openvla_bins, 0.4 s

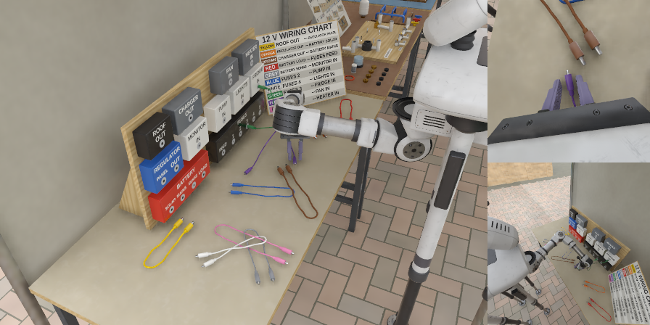R 198 -20 1703, 2 99 13, -100 1 6, 28. Base. Camera 1051, -4 -79 -61

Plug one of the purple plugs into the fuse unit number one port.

128 129 129 128 128 128 66 128 128 128
